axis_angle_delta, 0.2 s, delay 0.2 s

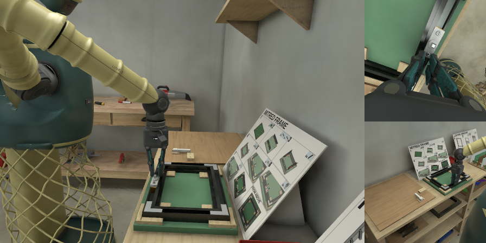R 629 -351 932, 1 0 -100, -97 -23 -1, 14. Camera 814 -1078 1294, -13 96 -25, 99 14 3

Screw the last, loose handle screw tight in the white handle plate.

position: -1.1 -0.7 -0.1; rotation: -0.01 0.01 1.00 39.7; gripper: 0.7
